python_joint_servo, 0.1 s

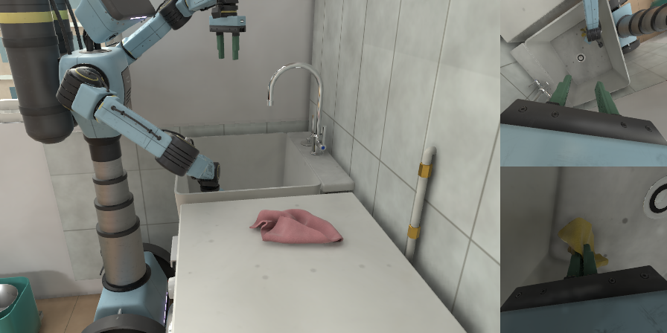R joints 59 24 -108 87 -121 60 -45, 364 -106 664, 0 1 -100, 86 51 0, 3. L joints 127 -5 -100 52 -53 102 -72, 449 -52 1258, 0 0 -100, -76 65 0, 45. Torso joints 300. Camera 351 -1358 1427, 12 91 -40, 99 -13 -1
right.servo_j([1.027, 0.420, -1.887, 1.514, -2.107, 1.050, -0.782])
right.gripper.move(0.003)
left.servo_j([2.211, -0.091, -1.740, 0.911, -0.924, 1.787, -1.257])
left.gripper.move(0.045)
torso.move(0.300)

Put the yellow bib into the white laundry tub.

right.servo_j([1.025, 0.422, -1.885, 1.513, -2.103, 1.047, -0.783])
right.gripper.move(0.005)
